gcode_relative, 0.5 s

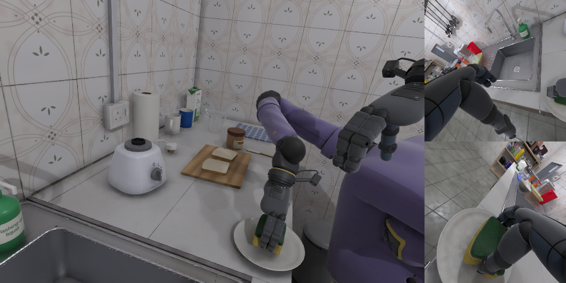R 444 -205 47, 4 -5 -100, 76 65 0, 72, tips 16 -4 105, 26 83 106, 7 83 106. L 450 -61 314, 0 0 -100, -100 0 0, 83, tips 17 11 104, 26 -92 107, 7 -92 107. Camera 817 115 436, -46 -81 -36, -89 45 12

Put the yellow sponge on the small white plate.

T1 G91 G1 X0.6 Y0.7 Z-5.1 A0.0 B0.0 C0.0 S57.2
